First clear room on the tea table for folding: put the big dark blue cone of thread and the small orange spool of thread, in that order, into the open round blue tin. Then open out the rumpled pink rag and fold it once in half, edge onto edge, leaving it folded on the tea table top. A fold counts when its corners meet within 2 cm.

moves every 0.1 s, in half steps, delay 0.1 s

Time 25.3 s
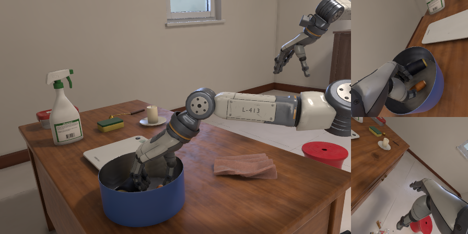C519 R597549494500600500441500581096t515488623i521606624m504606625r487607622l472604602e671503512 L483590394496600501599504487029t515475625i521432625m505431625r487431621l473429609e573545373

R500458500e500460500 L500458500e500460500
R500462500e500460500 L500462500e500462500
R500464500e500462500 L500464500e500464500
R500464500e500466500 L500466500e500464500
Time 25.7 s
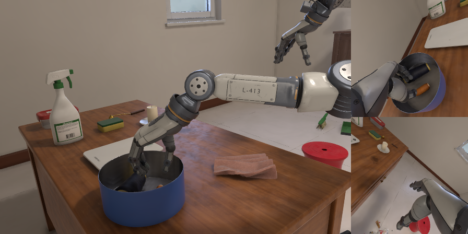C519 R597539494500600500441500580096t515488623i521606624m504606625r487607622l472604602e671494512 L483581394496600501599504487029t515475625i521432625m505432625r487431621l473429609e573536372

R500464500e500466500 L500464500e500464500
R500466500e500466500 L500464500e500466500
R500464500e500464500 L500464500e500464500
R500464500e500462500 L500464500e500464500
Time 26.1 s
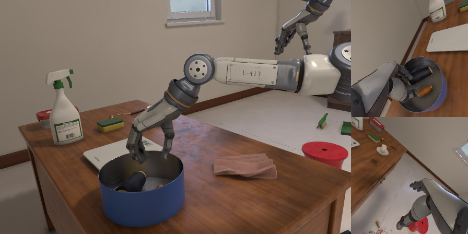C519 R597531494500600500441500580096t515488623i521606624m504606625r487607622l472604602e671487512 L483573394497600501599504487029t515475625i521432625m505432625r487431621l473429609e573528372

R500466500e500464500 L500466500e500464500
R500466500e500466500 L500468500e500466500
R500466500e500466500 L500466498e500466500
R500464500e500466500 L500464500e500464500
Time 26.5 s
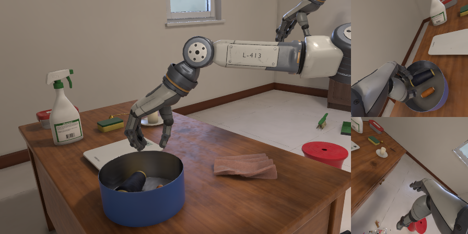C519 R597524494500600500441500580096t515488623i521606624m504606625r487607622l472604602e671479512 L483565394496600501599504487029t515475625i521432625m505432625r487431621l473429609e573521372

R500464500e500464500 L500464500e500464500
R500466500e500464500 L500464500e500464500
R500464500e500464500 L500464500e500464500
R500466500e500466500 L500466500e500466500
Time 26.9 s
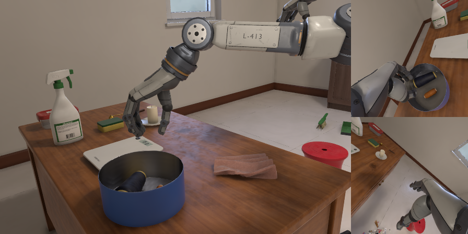C519 R597516494500600500441500581096t515488623i521606624m504606625r487607622l472604602e671471512 L483557394496600501599504487029t515475625i521432625m505432625r487431621l473429609e573513372

R500466500e500466500 L500466500e500466500
R500470500e500466502 L500470500e502466500
R500476500e498470502 L500476500e502468502
R500488500e498482502 L500488500e502482502
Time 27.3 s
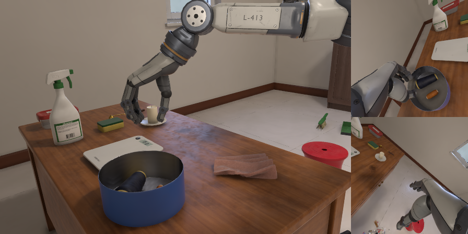C519 R597509494500600500441500581096t515488623i521606624m504606625r487607622l472604602e671464512 L483550394496600501599504487029t515475625i521432625m505432625r487431621l473429609e573505372

hold
hold
hold
L500498500
hold
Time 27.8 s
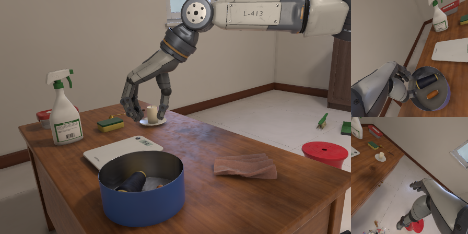C519 R597508494500600500441500581096t515488623i521606624m504606625r487607622l472604602e671461512 L483549394496600501599504487029t515475625i521432625m505432625r487431621l473429609e573503373

Lt499501500i500497501m500501500
Lt499509501i499487502m500510494r501506497l500502500
Lt499523501i497474501m500519477r502521484l503515494
Lt500531499i495471498m501523458r502529463l507530477
Lt501527497i496477496m503512460r501520455l506528460
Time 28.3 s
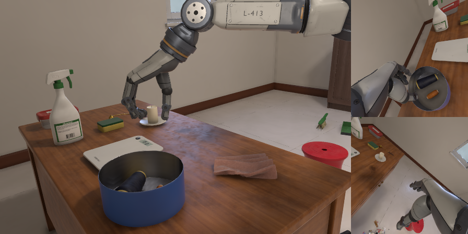C519 R597508494500600500441500580096t515488623i521606624m504606625r487607622l472604602e671461512 L483549394496600501599504487046t514491626i519412627m504448608r489447610l475441605e573503373

Lm501504479r501507465l503512462
Lm500502493l500502476
Lm500500496l500500493
Lr500500498l500500498
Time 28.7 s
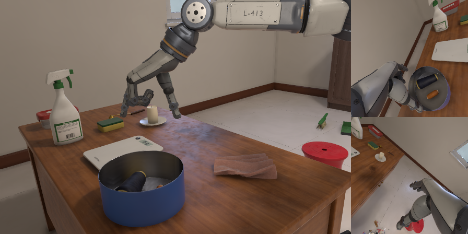C519 R597508494500600500441500580096t515488623i521606624m504606625r487607622l472604602e671461512 L483549394496600501599504487070t515512623i516395624m506457577r490461568l479461562e573503373

Lm500499498r500499499l500500498
L504502504500502500500t500494502i500512502l500499497
L519510517500510502500t500489502i500518502
L535522535502520502500t499489501i499516501
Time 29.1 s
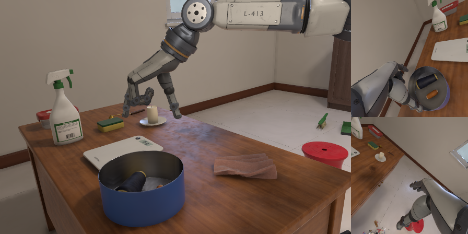C519 R597508494500600500441500581096t515488623i521606624m504606625r487607622l472604602e671461512 L484550395496600501599504485065t515509624i516402625m506456574r490460566l478461560e574503372

L552532548502528502500t499489500i499511500
L562536556502532502500t500491499i500511500
L566538557502536502500t500490500i500511500
L564538560502536502500t500489500i500511500
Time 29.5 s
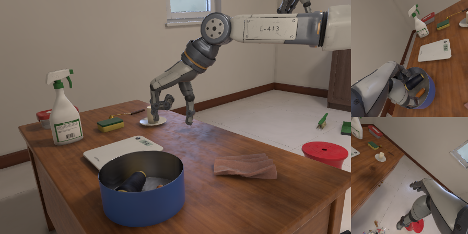C519 R597508494500600500441500580096t515488623i521606624m504606625r487607622l472604602e671461512 L496557405495600503593506465041t515494624i515420626m506456574r490460566l478461560e580509366

L564538558502536502500t500489500i500506500
L564538556502536502500t500490500i500506500
L564538558502536504500t500490500i500505500
L564538558502534502500t500501500i500503500
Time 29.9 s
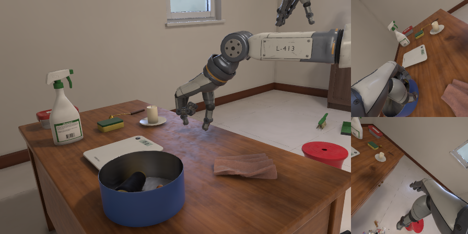C519 R597508494500600500441500581096t515488623i521606624m504606625r487607622l472604602e671461512 L510565418494600506580508441024t515482625i515429626m506456574r490460566l478461560e587515363

L562538556502534502500t501490498i501514497m500500498r500500498l501500499
L564540558502536502500t500496500i500501500m499500500r500500499l501500500
L564540558502536502500t501489498i501509498m500500499r500500499l500500499
L564538558502536502500t499500501i499494501m500500501r500500501l500500501
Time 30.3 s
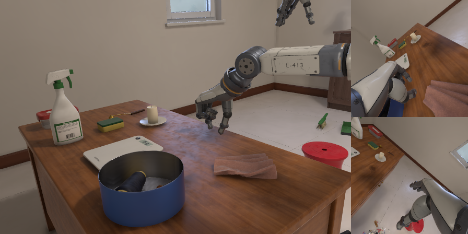C519 R597508494500600500441500580096t515488623i521606624m504606625r487607622l472604602e671461512 L524573430494599509562511422013t515474624i516436625m506456573r490460565l479461559e591519363

L564536556504534502500
L558534550502530502500
L546528540502524502500t500501500
L531518531502518502500i500499500
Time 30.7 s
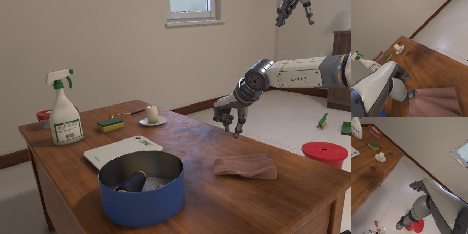C519 R597508494500600500441500580096t515488623i521606624m504606625r487607622l472604602e671461512 L538581442494599512541513410015t515475625i515433625m506456574r490460566l479461560e593523365

L517510515
hold
hold
L500502498
L500518500500504500500
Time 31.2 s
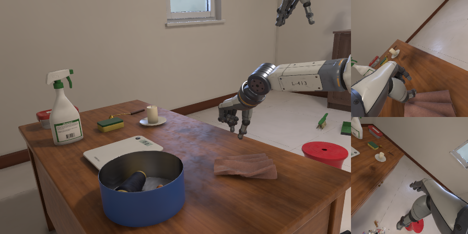C519 R597508494500600500441500580096t515488623i521606624m504606625r487607622l472604602e671461512 L541583445494599513536514408015t515474624i515432625m506456574r490460566l479461560e593525367

L502534502500510500500
L502546502500512500500
L502554500500510500500
L502546500500506500500
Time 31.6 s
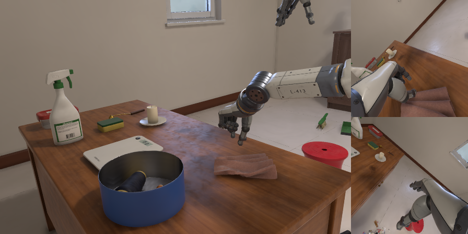C519 R597508494500600500441500581096t515488623i521606624m504606625r487607622l472604602e671461512 L541589445495599513530514406015t515475624i515432625m506456574r490460566l479461560e593527370

L500532500
L500526500
L500524500
L500516500
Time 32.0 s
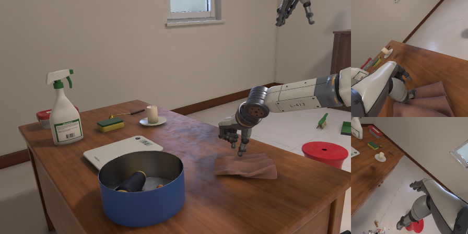C519 R597508494500600500441500581096t515488623i521606624m504606625r487607622l472604602e671461512 L541597445496599513527514405015t515475624i515432625m506456574r490460566l479461560e594530374

hold
hold
hold
L500506500
L500508500
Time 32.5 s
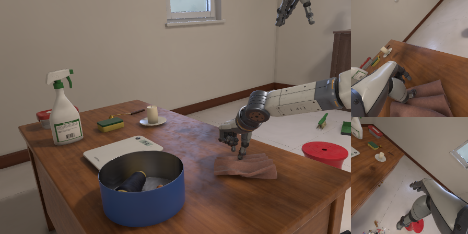C519 R597508494500600500441500580096t515488623i521606624m504606625r487607622l472604602e671461512 L541599445496599513527514405015t515474624i515432625m506456574r490460566l479461560e594531375

hold
Lt500501500
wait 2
L503508522
L504508548
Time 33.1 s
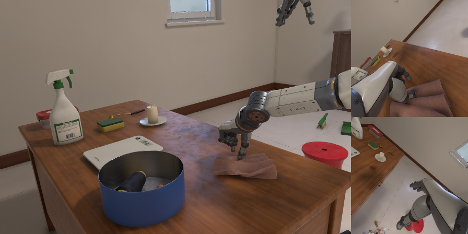C519 R598508494500600500441500580096t515488623i521606624m504606625r487607622l472604602e671461512 L541599446495599513528514405015t515475624i515432625m506456574r490460566l479461560e594531375

L507508564500500498500
L509508570
L509508574t502501501
L509508576
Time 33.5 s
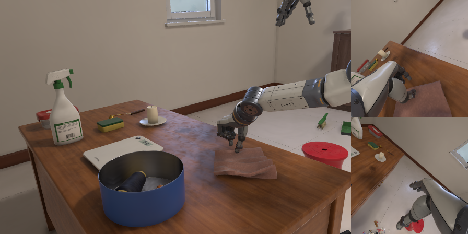C519 R598508494500600500441500580096t515488623i521606624m504606625r487607622l472604602e671461512 L542599459496599513528514405016t513475624i515432625m506456574r490460566l479461560e592533383

L509508576t503500501
L507510576
L503510574t504499500
L503510574
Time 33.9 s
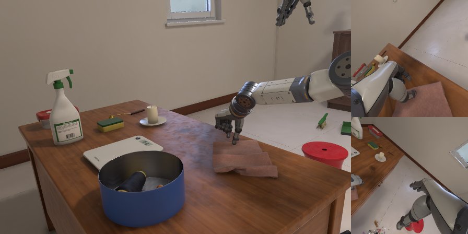C519 R598508494500600500441500581096t515488623i521606624m504606625r487607622l472604602e671461512 L543599475496599513527514405017t514476625i515432625m506456574r490460566l479461560e591535396

L501510574t503499500
L499510574
L497512572t502499500
L499508570
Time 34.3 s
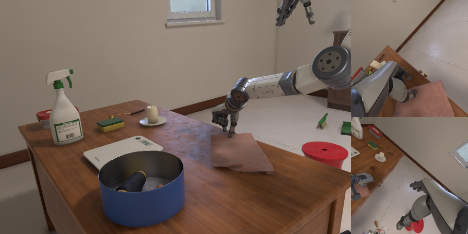C519 R598508494500600500441500581096t515488623i521606624m504606625r487607622l472604602e671461512 L542599491496599513527514405016t516475625i515432625m506456574r490460566l479461560e589534411

L502484548
L501460522502498500500
L489450478502492500500t499500500
L484458441500486500500t498500500
